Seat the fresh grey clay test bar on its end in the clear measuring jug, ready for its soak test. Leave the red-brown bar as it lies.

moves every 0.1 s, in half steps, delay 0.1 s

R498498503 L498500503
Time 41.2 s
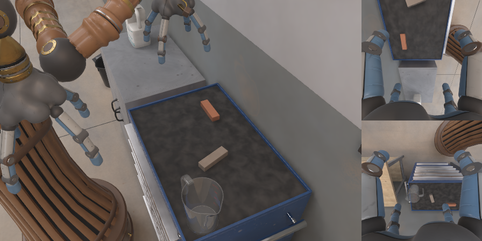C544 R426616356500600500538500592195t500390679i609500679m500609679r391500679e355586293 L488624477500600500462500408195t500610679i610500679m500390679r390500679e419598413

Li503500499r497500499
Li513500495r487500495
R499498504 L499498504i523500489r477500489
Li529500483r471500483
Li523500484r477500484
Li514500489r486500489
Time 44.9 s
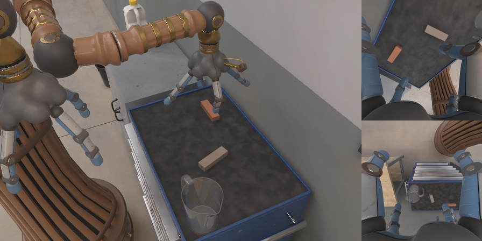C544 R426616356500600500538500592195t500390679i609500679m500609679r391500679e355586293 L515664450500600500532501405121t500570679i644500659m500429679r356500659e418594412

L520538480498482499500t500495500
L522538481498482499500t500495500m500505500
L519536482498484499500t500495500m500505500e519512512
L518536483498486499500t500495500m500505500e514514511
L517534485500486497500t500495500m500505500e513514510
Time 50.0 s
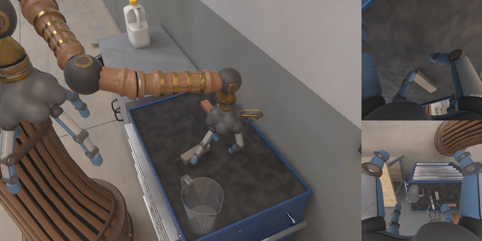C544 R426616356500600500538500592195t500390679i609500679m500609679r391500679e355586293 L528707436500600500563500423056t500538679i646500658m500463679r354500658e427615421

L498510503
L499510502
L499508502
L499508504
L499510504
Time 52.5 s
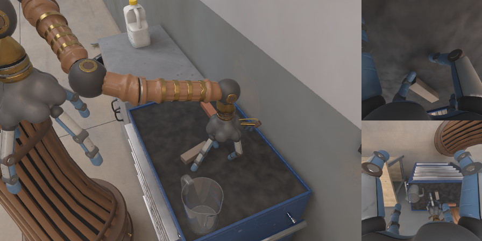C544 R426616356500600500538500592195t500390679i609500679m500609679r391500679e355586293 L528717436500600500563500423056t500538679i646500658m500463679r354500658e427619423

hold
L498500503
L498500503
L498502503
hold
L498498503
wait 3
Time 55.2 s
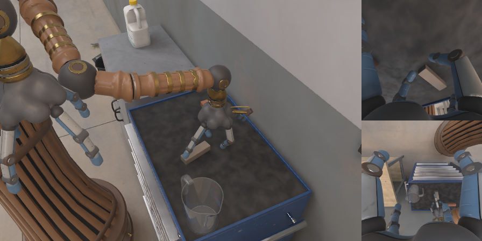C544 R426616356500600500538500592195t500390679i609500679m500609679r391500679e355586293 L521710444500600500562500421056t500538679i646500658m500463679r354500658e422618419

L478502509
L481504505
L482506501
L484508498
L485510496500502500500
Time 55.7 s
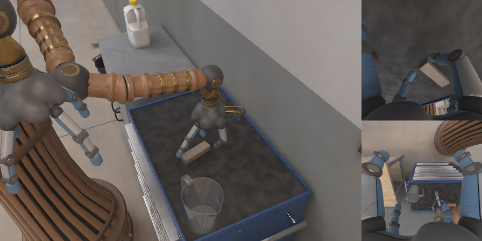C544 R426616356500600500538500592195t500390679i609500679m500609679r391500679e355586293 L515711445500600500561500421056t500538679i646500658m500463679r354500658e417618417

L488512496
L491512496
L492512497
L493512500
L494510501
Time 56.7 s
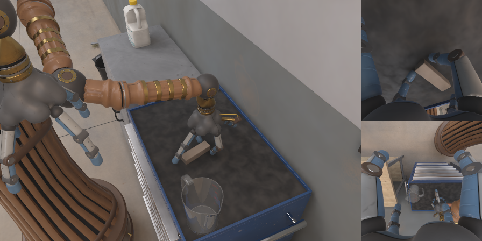C544 R426616356500600500538500592195t500390679i609500679m500609679r391500679e355586293 L512717443500600500560500420056t500538679i646500658m500463679r354500658e414622416

hold
Lt500497500m500503500
Lt500495500m500505500
hold
Lt500495500m500505500
Lt500495500m500505500
Lt500495500m500505500
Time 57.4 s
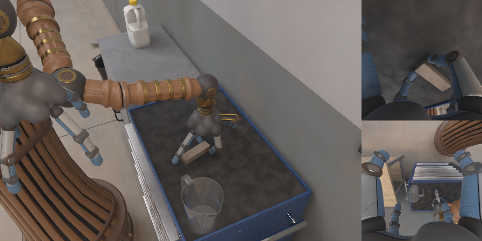C544 R426616356500600500538500592195t500390679i609500679m500609679r391500679e355586293 L512717443500600500560500420044t500532679i646500658m500468679r354500658e414622416

Lt500495500m500505500
Lt500495500m500505500
Lt500495500m500505500
Lt500499500m500506500
Lt500498499i499500501m500504498r501500501
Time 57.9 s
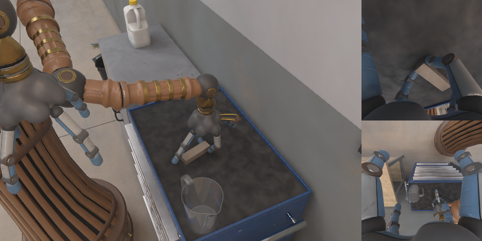C544 R426616356500600500538500592195t500390679i609500679m500609679r391500679e355586293 L512717443500600500560500420032t500525679i646500658m500474680r354500658e414622416

Lt500495497i494500505m500508495r506500505
Li493500506r507500506
Lt500493497i492500506m500509496r508500506
Li492500506r508500506
Li492500506r508500506
Li492500505r508500505
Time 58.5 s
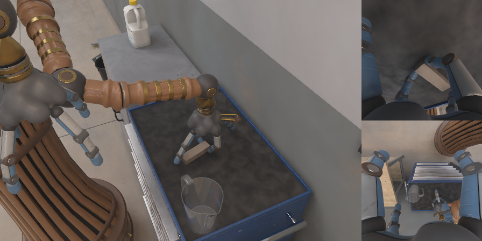C544 R426616356500600500538500592195t500390679i609500679m500609679r391500679e355586293 L512717443500600500560500420031t500525679i637500665m500475679r363500665e414622416

Li492500505r508500505
Li492500505r508500505
Li492500505r508500505
hold
hold
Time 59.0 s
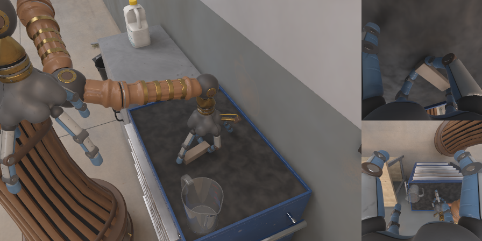C544 R426616356500600500538500592195t500390679i609500679m500609679r391500679e355586293 L512717443500600500560500420031t500525679i625500672m500475679r375500672e414622416

L498494503
L498492503
L499490502
L499490502
L499488502
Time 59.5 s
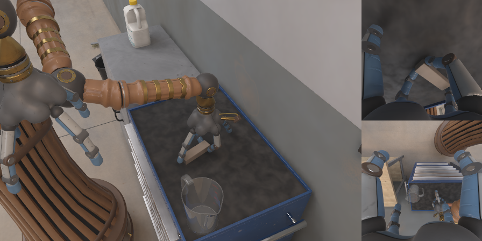C544 R426616356500600500538500592195t500390679i609500679m500609679r391500679e355586293 L512716443500600500560500420031t500525679i622500674m500475679r378500674e414621416

L499486502
L497484500
L496482499
L494482501e504486498
L494482501
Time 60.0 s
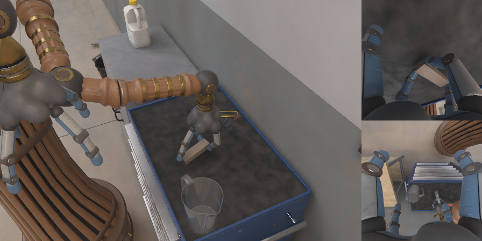C544 R426616356500600500538500592195t500390679i609500679m500609679r391500679e355586293 L512713443500600500560500420031t500525679i622500674m500475679r378500675e413620415

L494480501
L493480500
L492480497
L492480497
L490480497
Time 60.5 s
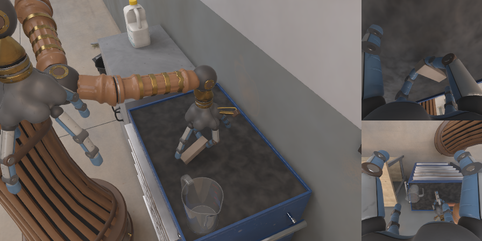C544 R426616356500600500538500592195t500390679i609500679m500609679r391500679e355586293 L510708442500600500560500420031t500525679i622500674m500475679r378500675e411617413

L488480496
L489480494
L489478494
L486480495
L485480493
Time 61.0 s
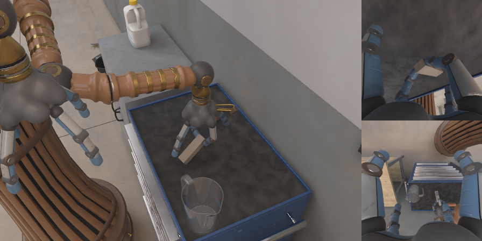C544 R426616356500600500538500592195t500390679i609500679m500609679r391500679e355586293 L508703440500600500560500420031t500525679i622500674m500475679r378500675e408614411

L485482493
L485482493
L483482492
L483484489e490486493
L483486489
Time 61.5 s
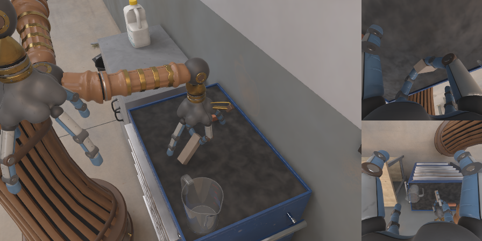C544 R426616356500600500538500592195t500390679i609500679m500609679r391500679e355586293 L504698437500600500560500420031t500525679i622500674m500475679r378500675e404612409

L482486491
L482486491
L482488491
L482490491
L482490491
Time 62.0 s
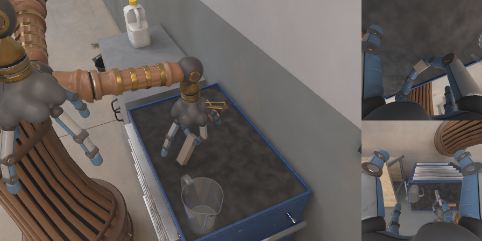C544 R426616356500600500538500592195t500390679i609500679m500609679r391500679e356586293 L499695433500600500560500420031t500525679i622500674m500475679r378500675e399609407

L482492491
L483492489
L483494489
L483494492
L483496492
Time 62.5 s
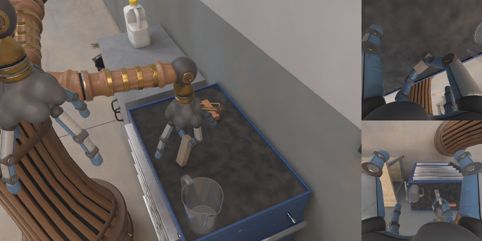C544 R426616356500600500538500592195t500390679i609500679m500609679r391500679e356586293 L494693430500600500560500420031t500525679i622500674m500475679r378500675e394608405

L486496492
L485498493
L486498495
L489498494
L489498494
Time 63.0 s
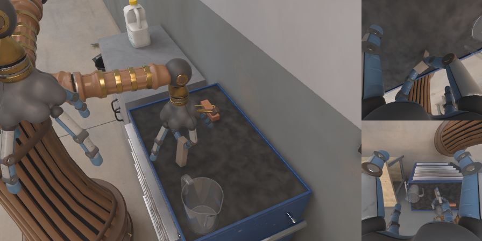C544 R426616356500600500538500592195t500390679i609500679m500609679r391500679e356586293 L491692427500600500560500420031t500525679i622500674m500475679r378500675e390608404

L490498497
L491498498
L493498500
L496498499
L496498499e506494499
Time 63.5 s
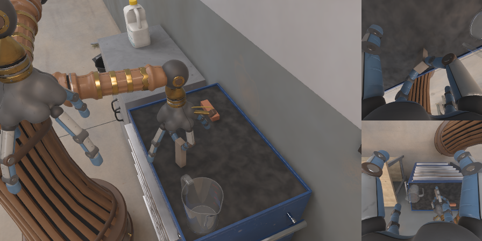C544 R426616356500600500538500592195t500390679i609500679m500609679r391500679e356586293 L489692426500600500560500420031t500525679i622500674m500475679r378500675e387608403

hold
L498498503
hold
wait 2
L498494503
L498490503
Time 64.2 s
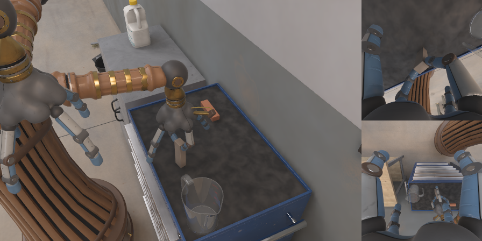C544 R426616356500600500538500592195t500390679i609500679m500609679r391500679e356586293 L488692425500600500560500420031t500525679i622500674m500475679r378500675e387607403

L499486502
L500482503
L499480504
L498478503
L498474503
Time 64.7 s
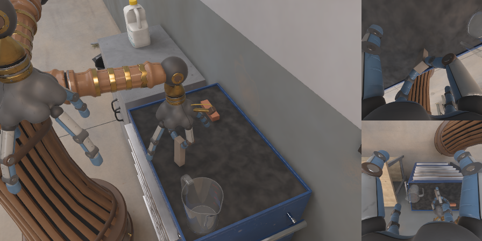C544 R426616356500600500538500592195t500390679i609500679m500609679r391500679e356586293 L488689425500600500560500420031t500525679i622500674m500475679r378500675e387606403

L498470503
L499468502
L499468502
L498468503
L499466504e508480499
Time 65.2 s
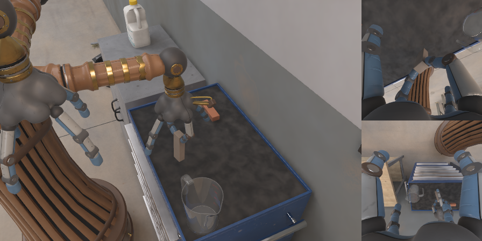C544 R426616356500600500538500592195t500390679i609500679m500609679r391500679e356586293 L488681425500600500560500420031t500525679i622500674m500475679r378500675e386602402

L500464503e508478499
L500462503e508478499
L498462503
L499462502
L499462502i499500500m498509496r501500500
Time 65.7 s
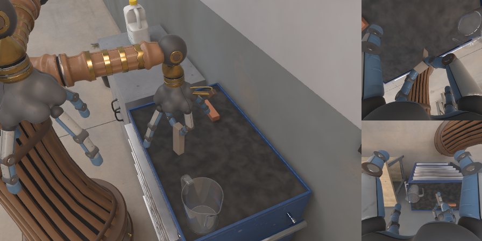C544 R426616356500600500538500592195t500390679i609500679m500609679r391500679e356586293 L488672425500600500560500420031t500525679i622500674m500475679r378500675e386596401

L498464499
L499464494
L502464491
L503466490m501509496
L505466486e512480501
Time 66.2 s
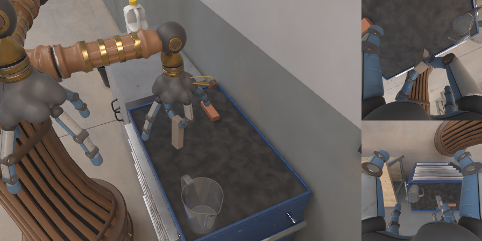C544 R426616356500600500538500592195t500390679i609500679m500609679r391500679e356586293 L488662423500600500560500420031t500525679i621500675m498475679r379500675e386592401

L505468484e512476501
L505470481
L505472476500502500500
L508474476
L509478474
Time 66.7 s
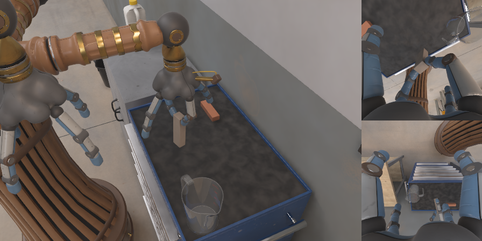C544 R426616356500600500538500592195t500390679i609500679m500609679r391500679e356586293 L490654417500600500559500419031t500525679i621500675m499475679r379500675e387587401

L509482472
L508484470
L509486469498502499500
L510490467
L510494465500502500500e515494504
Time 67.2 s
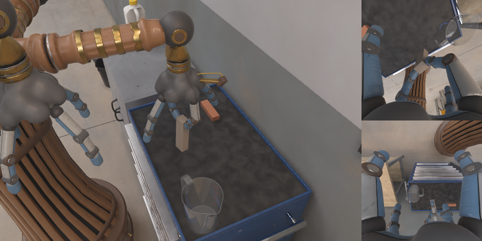C544 R426616356500600500538500592195t500390679i609500679m500609679r391500679e356586293 L493650408500600500559500419031t500525679i621500675m499475679r379500675e389585401

L510496465
L510496465497502500500
L510498465
L511498466498502499500m502509496
L511496466
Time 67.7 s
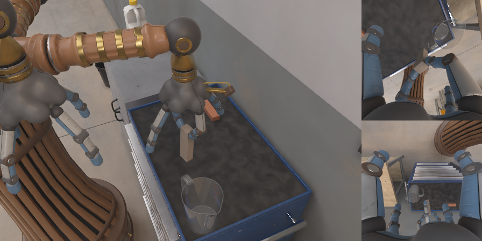C544 R426616356500600500538500592195t500390679i609500679m500609679r391500679e356586293 L496650397500600500557500418031t500525679i621500675m499475679r379500675e392584402

L510496465
L510498465498502499500
L508498466m499509496e528496506
L510496467e525496507
L510496467498502499500
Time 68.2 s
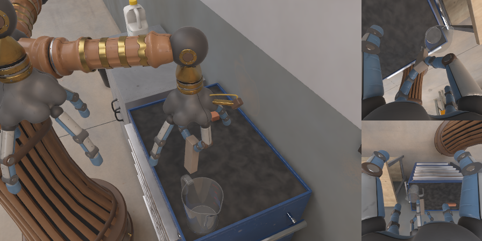C544 R426616356500600500538500592195t500390679i609500679m500609679r391500679e356586293 L500650387500600500556500417031t500525679i621500675m501475679r379500675e396584403

L509498469
L508502473
L509498474
L507500475499502502500
L507500475
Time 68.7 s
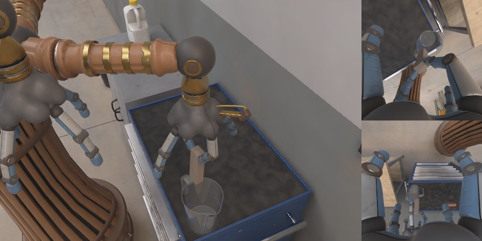C544 R426616356500600500538500592195t500390679i609500679m500609679r391500679e355586293 L503650377500600500556500417031t500525679i621500675m500475679r379500675e401584404

L507500478
L505500481
L503500482
L504500485498502499500
L503500490
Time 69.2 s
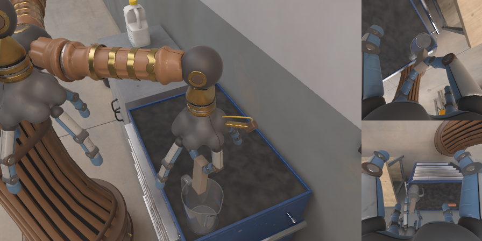C544 R426616356500600500538500592195t500390679i609500679m500609679r391500679e355586293 L505651370499600501555501416031t500525679i621500675m500475679r379500675e407584406

L502500491
L501498496
L500498500
L498496503498500499500
hold
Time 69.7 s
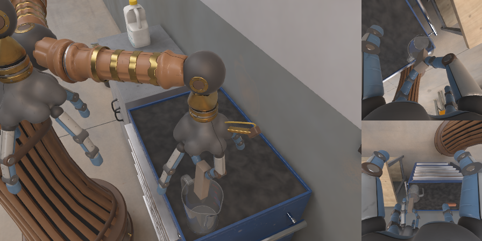C544 R426616356500600500538500592195t500390679i609500679m500609679r391500679e355586293 L506652367500600500554500416031t500525679i621500675m500475679r379500675e409585407

hold
hold
hold
Le518492506
Le518480506
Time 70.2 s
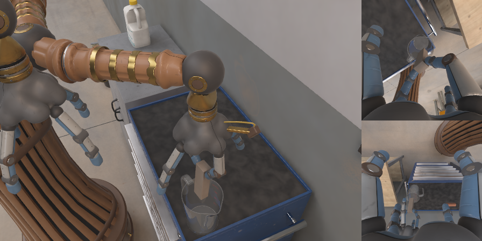C544 R426616356500600500538500592195t500390679i609500679m500609679r391500679e355586293 L506652367500600500554500416031t500525679i621500675m500475679r379500675e408585407

Le518474506
Re502504501 L498498503e515470507
L498500503e518466506
L499498502500500500500
L499504504
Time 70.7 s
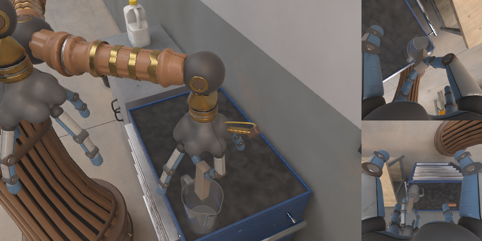C544 R426616356500600500538500592195t500390679i609500679m500609679r391500679e356586293 L506652367500600500554500416031t500525679i621500675m500475679r379500675e408579407

L499506504500498500500
L499510504m498509496
L498512506
L500516507500498500500
L501518506
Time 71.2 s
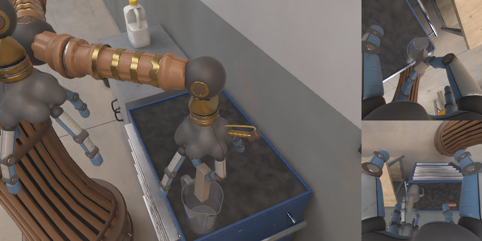C544 R426616356500600500538500592195t500390679i609500679m500609679r391500679e356586293 L506655367500600500555500416031t500525679i621500675m499475679r379500675e409581407

L501520506500498500500m501509496
L498520506
L498522506498498499500
L499524504
L499526504500498500500e521504509
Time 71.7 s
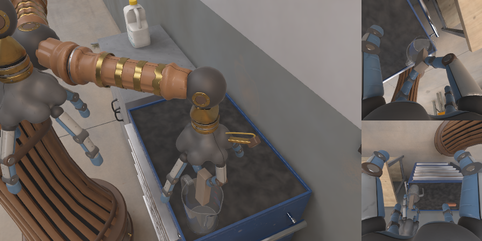C544 R426616356500600500538500592195t500390679i609500679m500609679r391500679e356586293 L507662368500600500557500418031t500525679i621500675m499475679r379500675e409585408

L501526506e526494509
L501524506500498500500e523500510
L501526506
L499528504498498499500e520504507
L499528504e517506508
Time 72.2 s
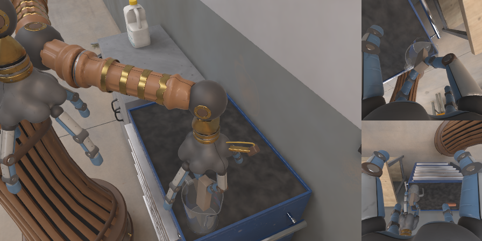C544 R426615356500600500538500592195t500390679i609500679m500609679r391500679e355585293 L507670368499600501558501418031t500525679i621500675m500475679r379500675e412586408

L498522503e520504507
L496524505e521500509
L498524503e523502510
L498522503e521512509
L496522505e520514507
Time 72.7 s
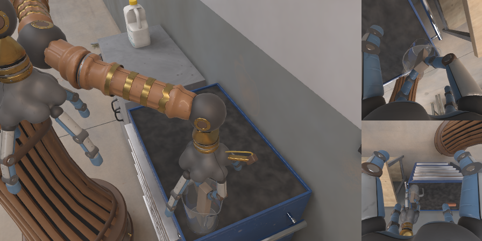C544 R426616356500600500538500592195t500390679i609500679m500609679r391500679e355586293 L508678368499600500558500419031t500525679i621500675m500475679r379500675e414585409

L498522506e518512509
L499518504e523508510
L498518503e520512510
L498516503e518514509
L498512503
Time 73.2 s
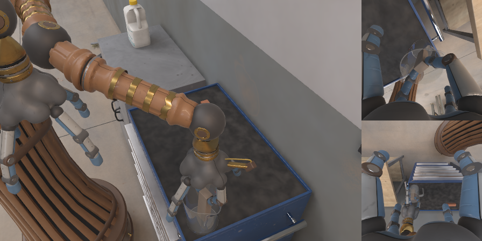C544 R426616356500600500538500592195t500390679i609500679m500609679r391500679e355586293 L508685368500600500558500419031t500525679i621500675m500475679r379500675e415586410

L499508504
L498506503
L498504503
hold
Lm501509496
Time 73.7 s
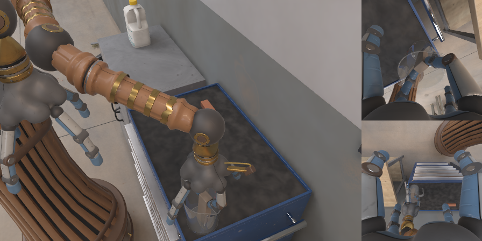C544 R426616356500600500538500592195t500390679i609500679m500609679r391500679e356586293 L508688368500600500558500419031t500525679i621500675m500475679r379500675e416587411

hold
hold
hold
L496500505
hold
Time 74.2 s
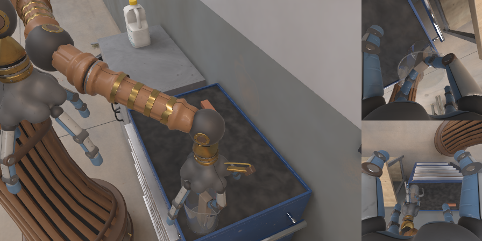C544 R426616356500600500538500592195t500390679i609500679m500609679r391500679e356586293 L508689368500600500558500419031t500525679i621500675m500475679r379500675e416587411

L498502503
hold
L498500506
hold
L498498503
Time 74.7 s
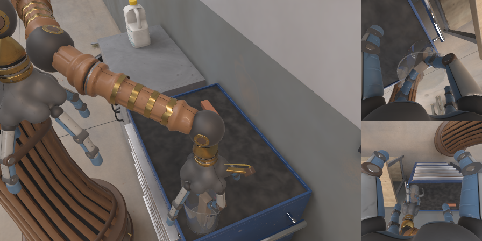C544 R426616356500600500538500592195t500390679i609500679m500609679r391500679e356586293 L508690368500600500558500419031t500525679i621500675m500475679r379500675e416588411

L498498503
hold
L498500503
hold
hold
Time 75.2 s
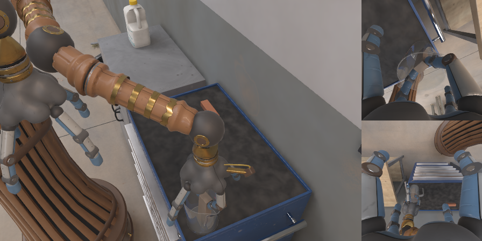C544 R426616356500600500538500592195t500390679i609500679m500609679r391500679e356586293 L507690368500600500558500419031t500525679i621500675m500475679r379500675e416589411

L499498504
hold
hold
L496498505
L496500505
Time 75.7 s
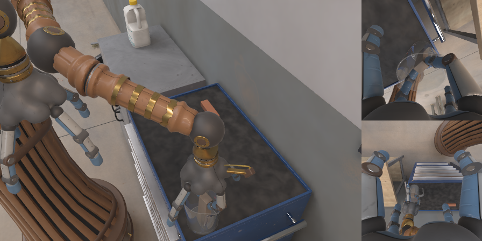C544 R426616356500600500538500592195t500390679i609500679m500609679r391500679e356586293 L508691368500600500558500419031t500525679i621500675m500475679r379500675e416589411

L498496503
hold
L499496504
hold
hold
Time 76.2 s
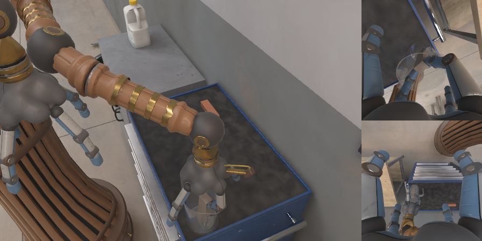C544 R426616356500600500538500592195t500390679i609500679m500609679r391500679e356586293 L508691368500600500558500419031t500525679i621500675m500475679r379500675e416589411

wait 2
Le517504508
L498498503
hold
L496498502
L496500502t500494498m499509496
